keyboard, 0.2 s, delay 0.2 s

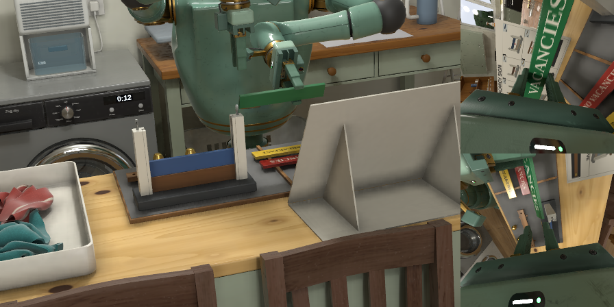R -8 403 1633, 0 100 0, 26 0 -97, 24. L 116 488 1662, 24 42 -87, -11 91 41, 35. Camera 1550, -2 35 94, 100 7 0

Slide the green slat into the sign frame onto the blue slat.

L> a14 r10 k7 l1 x35
